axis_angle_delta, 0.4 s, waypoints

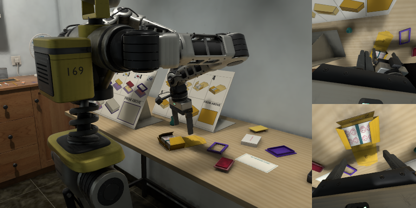R 398 -8 73, 15 -4 -99, 26 97 0, 108. L 475 99 203, -6 2 -100, -25 -97 0, 1. Base. Camera -330 -755 461, 60 76 -27, 78 -62 -1

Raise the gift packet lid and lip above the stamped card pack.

right position: 5.1 -1.3 -1.5; rotation: 0.23 0.97 -0.02 6.3
left position: 1.9 1.9 2.2; rotation: -0.24 -0.97 -0.03 3.9; gripper: 0.5
base: 0.0 0.0 0.0
